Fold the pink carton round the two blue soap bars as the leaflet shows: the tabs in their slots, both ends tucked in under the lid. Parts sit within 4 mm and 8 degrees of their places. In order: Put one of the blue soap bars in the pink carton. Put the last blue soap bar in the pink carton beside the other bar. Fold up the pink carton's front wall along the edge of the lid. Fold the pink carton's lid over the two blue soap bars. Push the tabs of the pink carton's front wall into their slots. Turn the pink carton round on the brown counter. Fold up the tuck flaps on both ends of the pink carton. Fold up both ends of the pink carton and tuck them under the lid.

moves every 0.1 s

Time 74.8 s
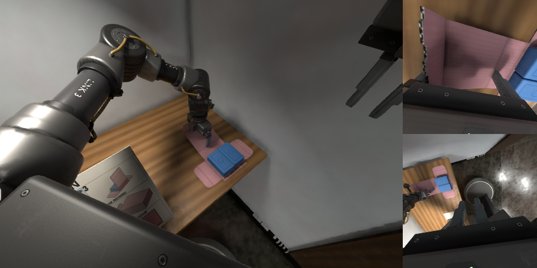C551 R563542297500600500563500422022e604472246 L497652369500600500563500422110e450545351 E520550

L502485498
L503481496
L504477494
L507474491
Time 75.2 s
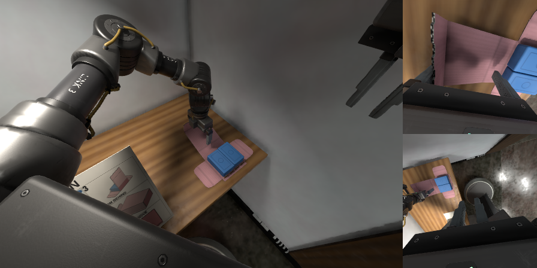C551 R563542297500600500563500422022e604472246 L499644367500600500563500422110e450540350 E520550

L510472489
L513471485
L515470480e508476495
L517471477
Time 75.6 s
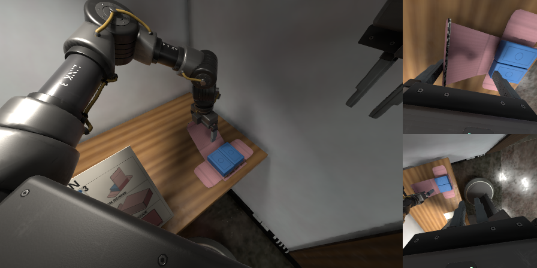C551 R563542297500600500563500422022e604472246 L502634363500600501563501422110e451532349 E520550

L518471476
L519475475
L520477474
L521482473
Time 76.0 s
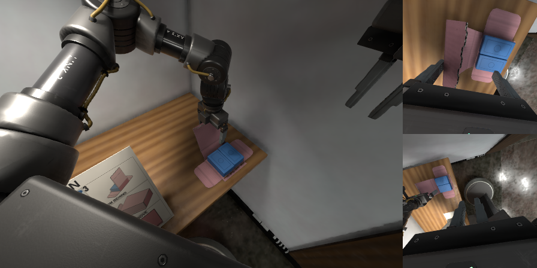C551 R563542297500600500563500422022e604472246 L511622352500600501563500422110e456525347 E520550

L522486472
L524491470
L524496471
L516499481
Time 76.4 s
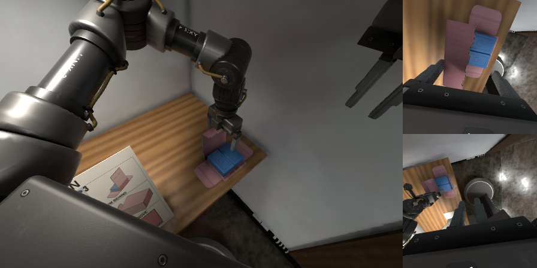C551 R563542297500600500563500422022e604472247 L520618341500600501563500422110e464523344 E520550

hold
hold
hold
hold
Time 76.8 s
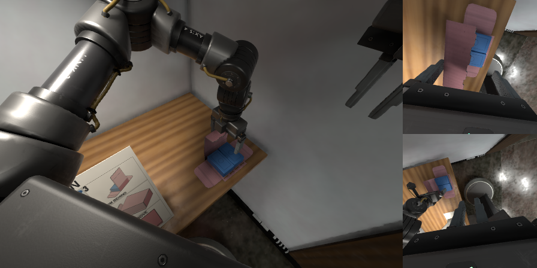C551 R563542297500600500563500422022e604472246 L521618339500600500563500422110e466523344 E520550

hold
hold
hold
hold
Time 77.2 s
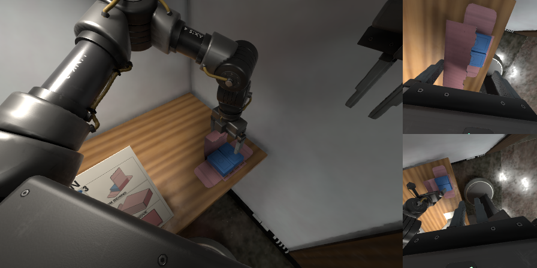C551 R563542297500600500563500422022e604472246 L521618339500600500563500422110e466523344 E520550

L508508491
L517516482
L523521477
L522522479
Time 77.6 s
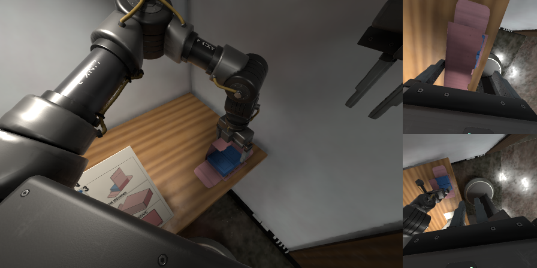C551 R563542297500600500563500422022e604472247 L527624333500600500563500422110e472527343 E520550

L519525484501500501500e529516492
L516528488503500503500
L513531493507500505500
L510533497510501507500
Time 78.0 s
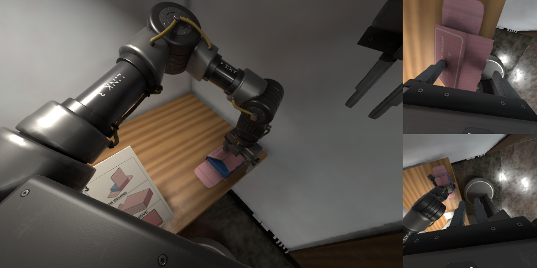C551 R563542297500600500563500422022e604472246 L534635329494600507563509423110e485533339 E520550

L505532502512501509500
L499528506513500510482
L494519509512500509500
L492510510510500507467
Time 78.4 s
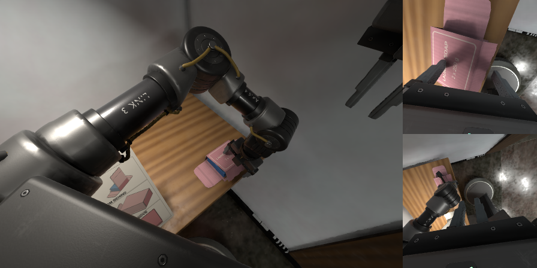C551 R563542297500600500563500422022e604472247 L533644330483596521560528425107e499541331 E520550

L492504510508500506500
L494502508506500505500
L496501505504500503500
L498500503
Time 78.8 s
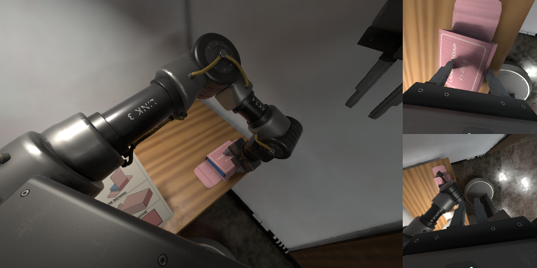C551 R563542297500600500563500422022e604472247 L531645334476592530558539428077e504542327 E520550

hold
L499500501500500500495
hold
hold
